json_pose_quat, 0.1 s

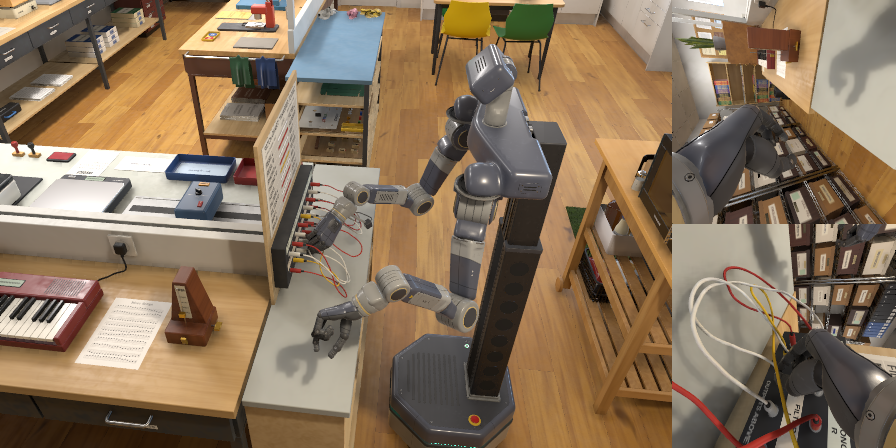R 554 93 107, 71 0 -70, 2 100 1, 0, tips 15 38 124, 16 56 126, 7 44 74, -10 40 66, -21 39 59. L 445 561 190, 25 66 -71, -93 36 0, 13, tips 15 -27 125, 15 -67 125, 6 -43 74, -10 -40 66, -22 -39 59. Base. Camera 316 1390 1222, 9 -79 -61, -99 -11 -1
{"right": {"position": [0.554, 0.093, 0.107], "rotation": [0.387, 0.010, 0.922, 0.003], "gripper": 0.000, "thumb": [0.015, 0.038, 0.124], "index": [0.016, 0.056, 0.126], "middle": [0.007, 0.044, 0.074], "ring": [-0.010, 0.040, 0.066], "little": [-0.021, 0.039, 0.059]}, "left": {"position": [0.445, 0.561, 0.190], "rotation": [0.315, -0.525, 0.761, 0.215], "gripper": 0.013, "thumb": [0.015, -0.027, 0.125], "index": [0.015, -0.067, 0.125], "middle": [0.006, -0.043, 0.074], "ring": [-0.010, -0.040, 0.066], "little": [-0.022, -0.039, 0.059]}, "base": [0.000, 0.000, 0.000]}

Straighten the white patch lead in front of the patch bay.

{"right": {"position": [0.561, 0.092, 0.104], "rotation": [0.382, 0.011, 0.924, 0.000], "index": [0.016, 0.056, 0.125], "ring": [-0.010, 0.040, 0.067], "little": [-0.021, 0.039, 0.060]}, "left": {"position": [0.446, 0.561, 0.189], "index": [0.015, -0.066, 0.125], "middle": [0.006, -0.043, 0.073], "little": [-0.022, -0.040, 0.059]}}
